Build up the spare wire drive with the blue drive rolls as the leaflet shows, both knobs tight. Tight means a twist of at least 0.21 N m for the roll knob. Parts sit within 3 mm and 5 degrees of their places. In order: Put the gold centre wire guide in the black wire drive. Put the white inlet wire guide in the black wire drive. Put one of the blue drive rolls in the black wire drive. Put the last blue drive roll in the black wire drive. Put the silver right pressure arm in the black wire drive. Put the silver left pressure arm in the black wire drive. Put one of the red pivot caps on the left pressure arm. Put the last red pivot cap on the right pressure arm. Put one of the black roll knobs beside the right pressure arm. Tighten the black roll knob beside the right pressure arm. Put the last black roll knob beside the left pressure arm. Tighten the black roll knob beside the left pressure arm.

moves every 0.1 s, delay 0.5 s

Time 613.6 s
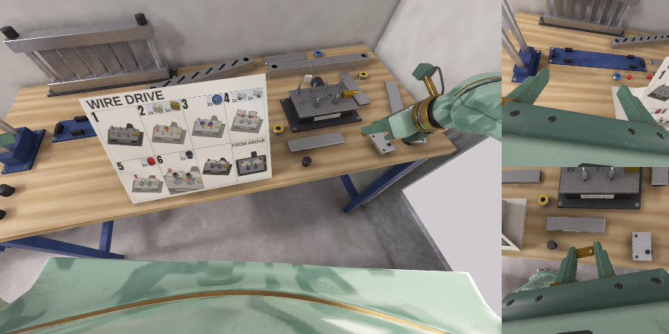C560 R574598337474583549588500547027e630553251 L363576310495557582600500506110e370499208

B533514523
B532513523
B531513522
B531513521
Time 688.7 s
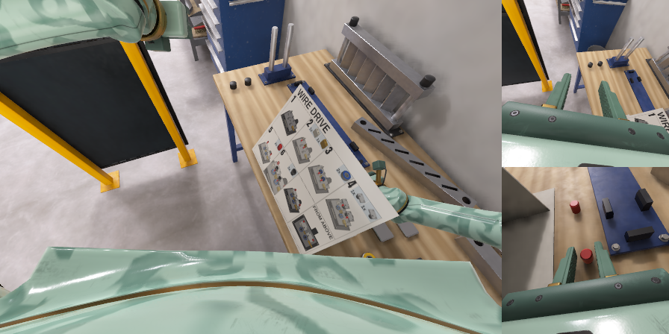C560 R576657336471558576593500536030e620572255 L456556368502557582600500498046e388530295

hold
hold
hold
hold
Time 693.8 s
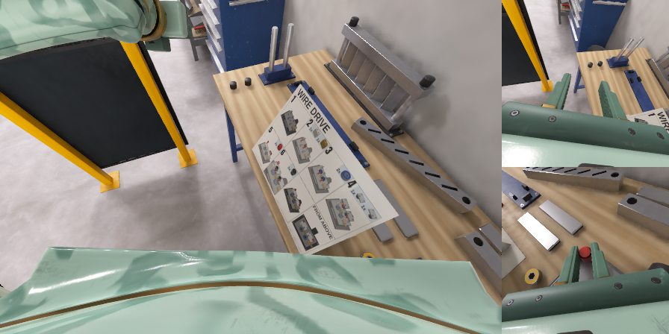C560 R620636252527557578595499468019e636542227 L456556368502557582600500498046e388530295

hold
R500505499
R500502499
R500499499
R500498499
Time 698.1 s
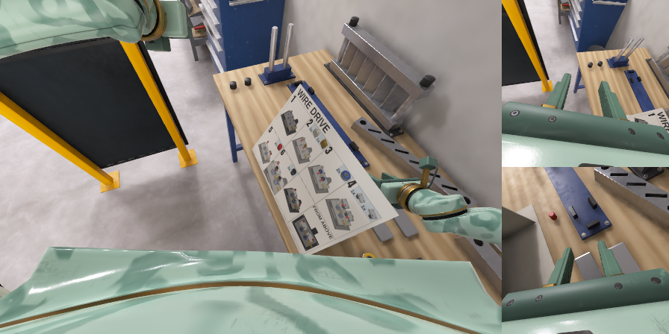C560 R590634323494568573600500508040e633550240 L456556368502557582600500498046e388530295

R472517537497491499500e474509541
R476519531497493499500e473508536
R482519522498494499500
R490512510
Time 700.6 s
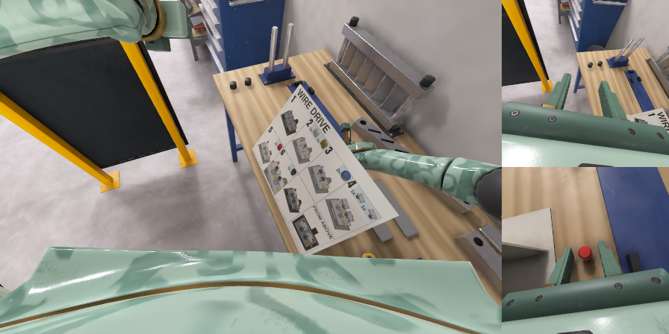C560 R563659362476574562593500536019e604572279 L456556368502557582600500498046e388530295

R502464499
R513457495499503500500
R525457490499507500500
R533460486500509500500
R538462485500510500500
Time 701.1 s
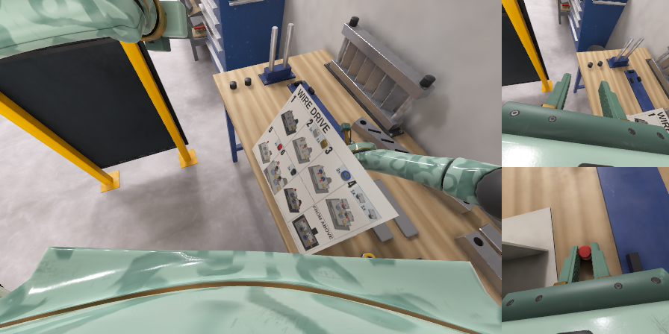C560 R564656362476574563593500536019e606570279 L456556368502557582600500498046e388530295

R540464484500511500500
R541466483500511500500
R543469482500511500500
R544472482500512500500
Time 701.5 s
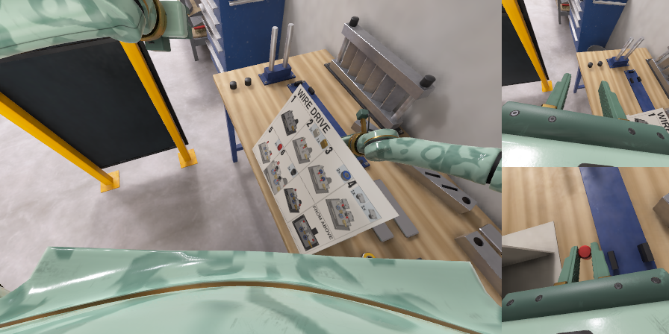C560 R573638358482575564596500527019e618558273 L456556368502557582600500498046e388530295

R542482483500511500500
R537493485500510500500
R523498491500506500500
hold
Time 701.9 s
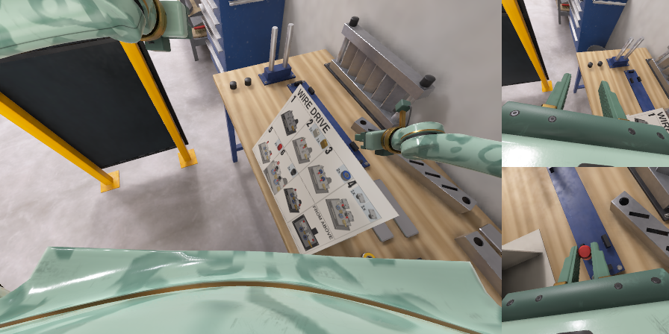C560 R591624351493575566599500511019e629548261 L456556368502557582600500498046e388530295

hold
hold
B499501497
B497504488
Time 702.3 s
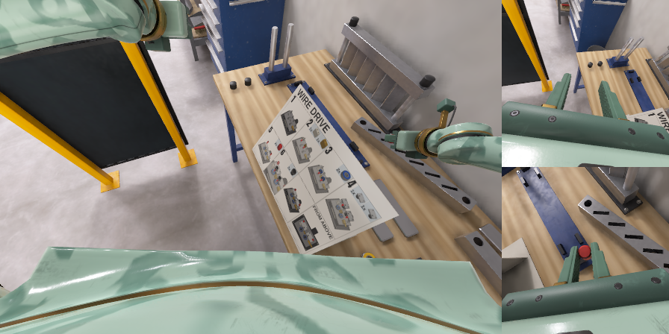C560 R606619345502575566600500497019e633544251 L456556368502557582600500498046e388530295

B493509474
B490514461
B487518449
B485521440
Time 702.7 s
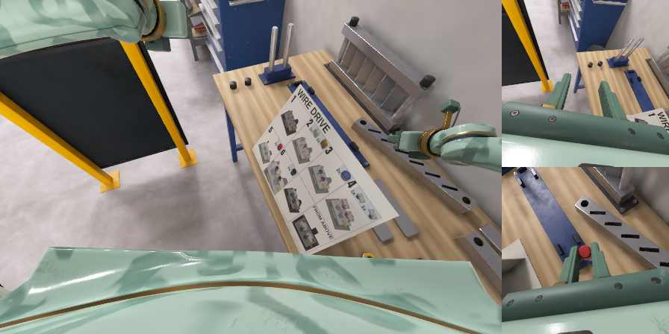C560 R606619345502575566600500497019e633543251 L456556368502557582600500498046e388530295

B483524433
B482526428
B482527426
B482526428
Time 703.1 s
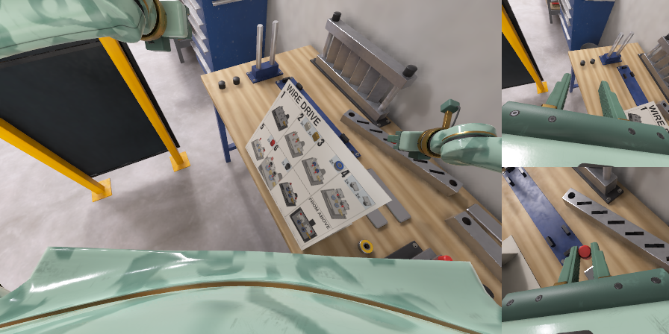C560 R606619345502575566600500497019e633543251 L456556368502557582600500498046e388530295

B483524433
B485522439
B487518448
B490514460
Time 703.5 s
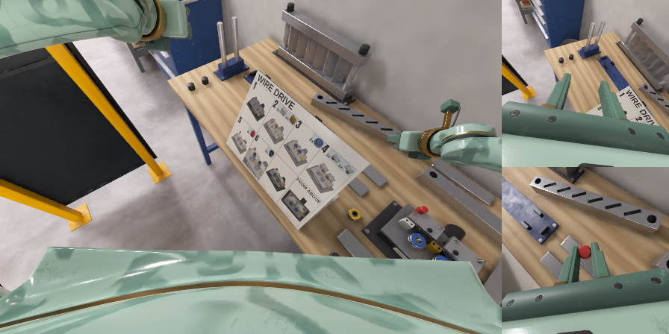C560 R606619345502575566600500497019e633543252 L456556368502557582600500498046e388530296

B493510473
B496505487
hold
hold
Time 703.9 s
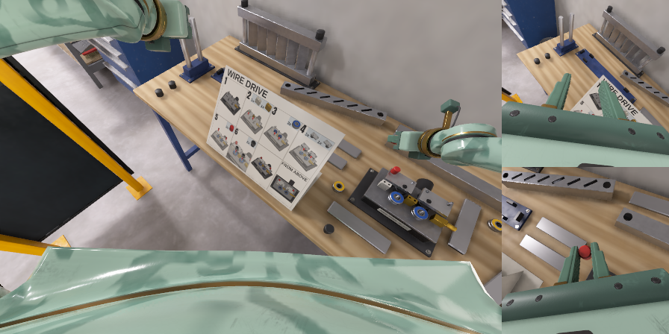C560 R606619345502575567600500497019e633543252 L456556368502557582600500498046e388530296

hold
hold
R510494488500504500500
R522490477500509500500
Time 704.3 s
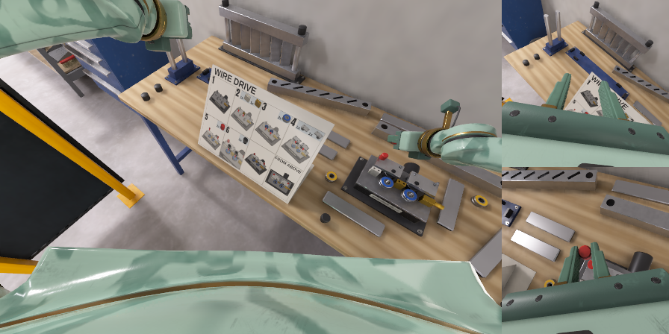C560 R606619345502575566600500497019e633543251 L456556368502557582600500498046e388530295

R530494469500512500500
R534501465500513500500
R535507464501513500500
R535511464501514500500
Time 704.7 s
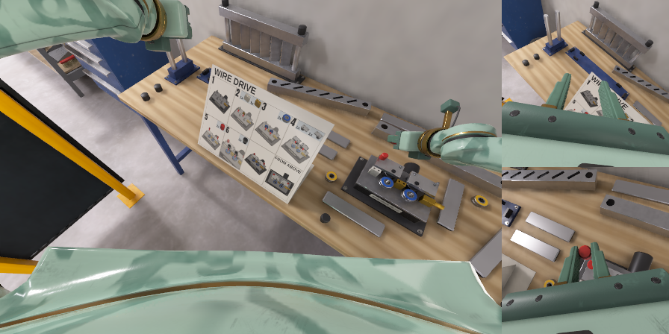C560 R608618343504575566600500495019e633543249 L456556368502557582600500498046e388530295

R534515464500514500500
R532518466500513499500
R525522474500510499500
R518523481500507500500
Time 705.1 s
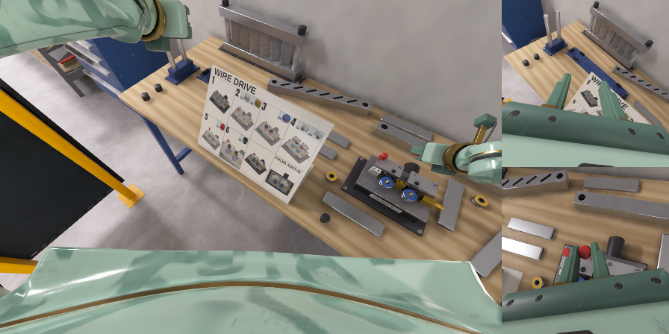C560 R622618328516574565597500476019e636537237 L456556368502557582600500498046e388530295

R509515490
hold
hold
hold
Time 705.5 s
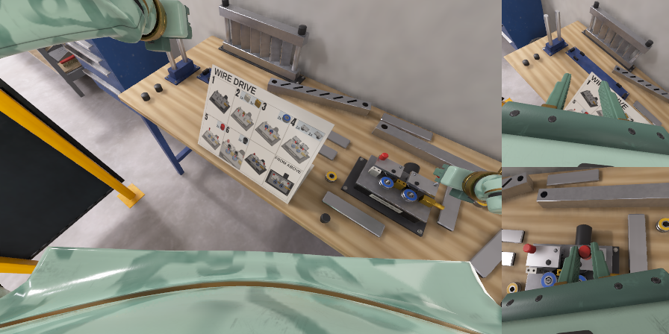C560 R636626315528574561591500458019e636535232 L456556368502557582600500498046e388530295

hold
hold
R503502507
R506505514
R504505511
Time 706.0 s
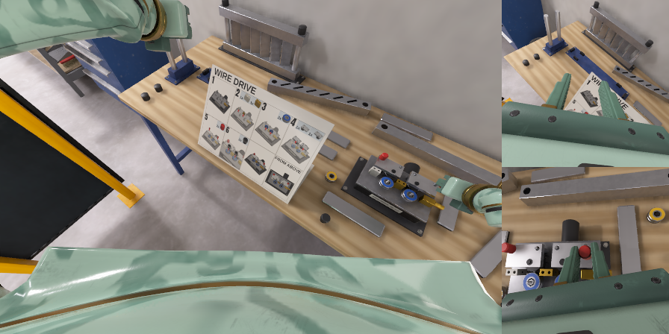C560 R638630312530574560590500456019e636536233 L456556368502557582600500498046e388530295

R501504504
R499505500
R499506500
R500509500
R500510499
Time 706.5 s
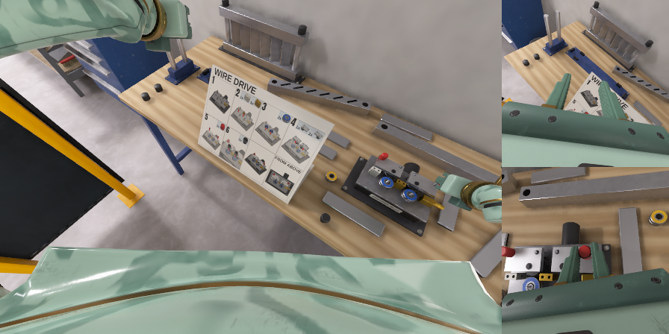C560 R639632316529574560590500456019e636538236 L456556368502557582600500498046e388530295

R499506500
hold
hold
R499502500
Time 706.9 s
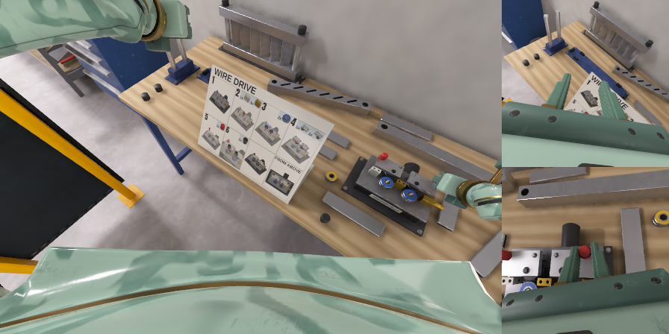C560 R639634317530574560590500456019e636539237 L456556368502557582600500498046e388530295

R499505500
R499506499
R499508499
hold
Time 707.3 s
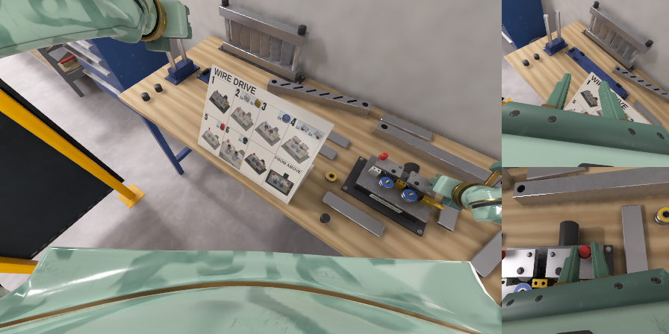C560 R640637316530574560590500456019e635541238 L456556368502557582600500498046e388530295

hold
R499508500
hold
R499507500
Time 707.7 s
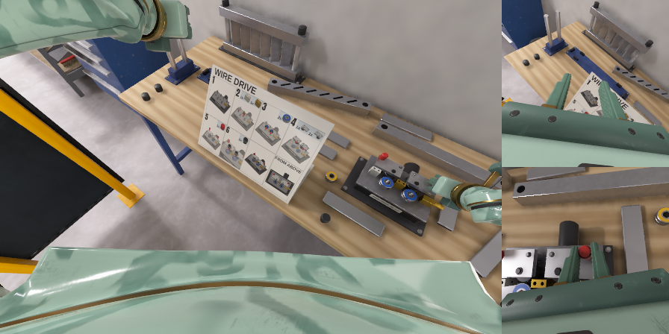C560 R640637317530573561590500456019e636542239 L456556368502557582600500498046e389530296

R499504500
R499501500
R499499500
R499497500
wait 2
R499497500500500500515
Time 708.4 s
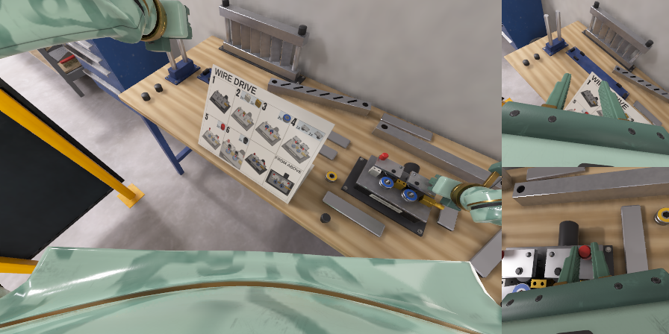C560 R640637316530574560590500456019e635541238 L456556368502557582600500498046e388530295

hold
hold
hold
hold
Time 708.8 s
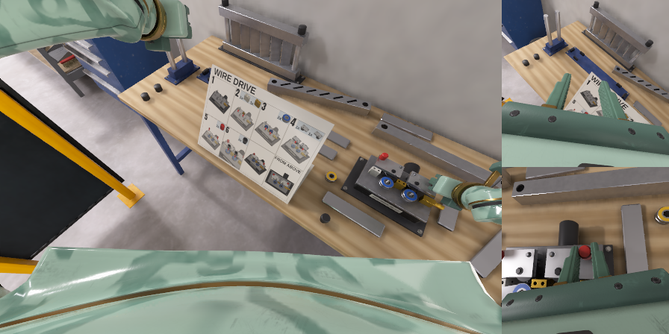C560 R639637316530574560590500456019e635541238 L456556368502557582600500498046e388530295

hold
hold
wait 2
R500499499
R500499498
